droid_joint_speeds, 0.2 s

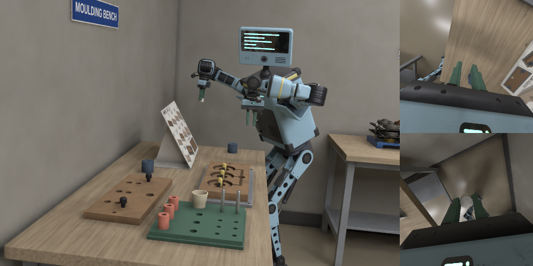R joints 146 60 -97 122 -73 100 -78, 409 -285 215, 6 -8 -100, -64 -77 2, 28. L joints 152 74 -113 112 -77 97 -78, 428 402 171, 0 0 -100, 91 -42 0, 21. Torso joints 408. Base. Camera 1512 2218 519, -40 -90 -19, -92 39 6

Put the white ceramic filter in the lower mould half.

[-0.01, -0.02, 0.00, -0.02, 0.00, 0.00, 0.00, 0.99, -0.01, -0.01, 0.00, -0.02, 0.00, -0.01, -0.01, 0.80, 0.000, -0.002, 0.103, 0.01]
